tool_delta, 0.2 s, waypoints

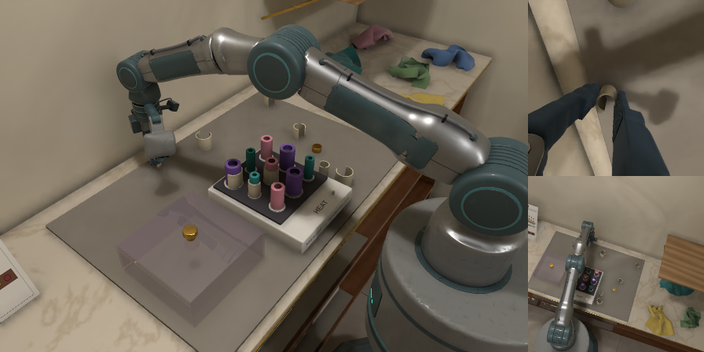R -276 684 874, 0 100 1, 45 1 -90, 28. Camera 727, 1 65 76, 100 -1 0

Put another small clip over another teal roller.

R510509475500500499472
